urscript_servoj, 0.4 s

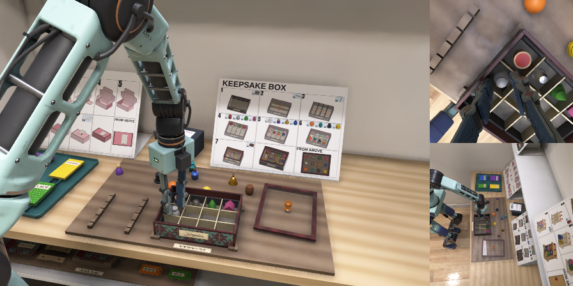R joints 30 36 31 110 -27 42 -51, 489 -43 64, 0 0 -100, 92 -38 -1, 31. Torso joints 355. Base. Camera -121 -385 626, 82 31 -48, 36 -93 2
servoj([0.5294, 0.6224, 0.5445, 1.9179, -0.4631, 0.7326, -0.8947])
rq_move(198)
set_torso([0.355])
set_base([0.000, 0.000, 0.0000])

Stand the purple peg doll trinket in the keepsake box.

servoj([0.5296, 0.6214, 0.5448, 1.9186, -0.4629, 0.7319, -0.8945])
rq_move(215)
set_base([0.000, 0.000, -0.0001])
